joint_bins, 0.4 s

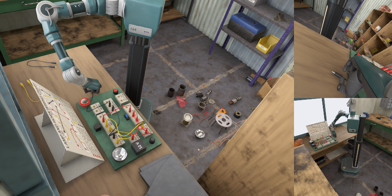R joints 90 52 -130 100 -52 55 77, 366 -184 803, -7 -5 -100, -59 81 0, 9, tips 18 30 106, 18 64 107, 6 43 75, -10 40 66, -22 39 59. Torso joints 718. Base. Camera 1211 182 1791, -67 -3 -74, -19 97 14

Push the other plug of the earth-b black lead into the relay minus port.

113 131 143 125 119 130 131 24 128 128 128 128 128 128 128 128 128 128 128 128 128 128 128 130 128 128 128
